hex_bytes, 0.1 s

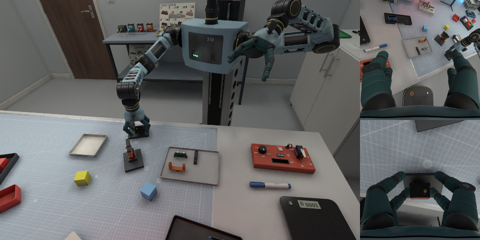R -228 570 643, -1 100 5, -99 0 -12, 52, tips 19 -34 131, 19 35 131, -19 25 132, -19 -26 131. L 216 270 605, -58 66 -47, -79 -32 52, 112, tips 19 66 131, 19 -66 131, -19 -66 131, -19 66 131. Base. Camera 616, -4 63 78, 100 6 0

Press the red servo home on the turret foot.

8018057C0809866800892800800800800800800800800800800800800800800800800800800000800800800800800800800800800800800800800800800
